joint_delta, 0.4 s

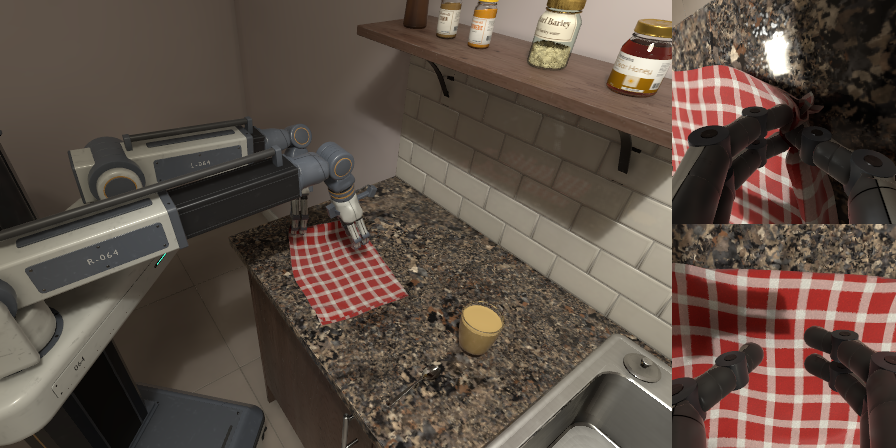R joints -44 92 216 0 -77 95, 552 317 80, 18 18 -97, 63 -77 -3, 30, tips 0 -24 145, 12 23 146, -12 23 146. L joints 43 86 17 27 -102 -103, 398 347 54, 12 -50 -86, -44 75 -50, 0, tips 0 9 144, 12 -2 145, -12 -2 146. Torso joints 692. Camera 646 -485 744, -14 78 -61, 98 19 2

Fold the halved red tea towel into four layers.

R418481536404560565501t500500500i500500500m500500500 L538475508567484458500t500471481i500521488m500524486
